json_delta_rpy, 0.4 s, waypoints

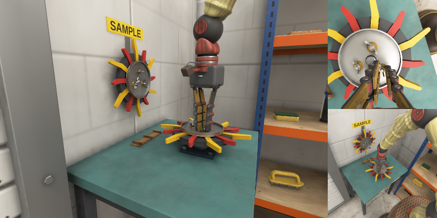R 522 -161 98, -1 0 -100, -90 44 1, 12. Base. Camera 430 372 260, 39 -90 -21, -92 -39 0

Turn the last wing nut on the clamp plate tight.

{"arm": {"position": {"x": -0.1, "y": -0.3, "z": 0.5}, "rotation": {"roll": -0.1, "pitch": -0.2, "yaw": -0.5}, "grip": 0.18}, "base": {"forward": 0.0, "left": -0.1, "turn_left": 0.0}}
